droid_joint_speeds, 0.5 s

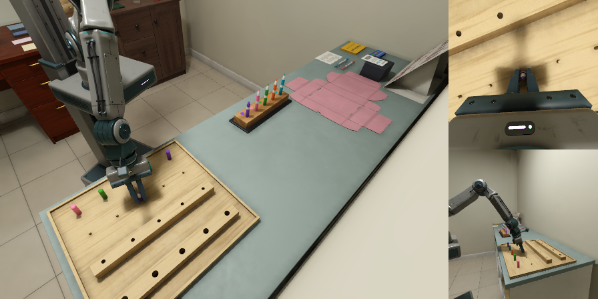R joints 20 47 -21 101 49 19 -41, 547 -345 29, 28 -20 -94, -58 -82 0, 13. Torso joints 517. Camera 942 -566 657, -30 61 -73, 89 46 2

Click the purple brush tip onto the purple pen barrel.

[-0.03, -0.03, -0.04, 0.00, -0.03, 0.04, 0.04, 1.00, 0.000]
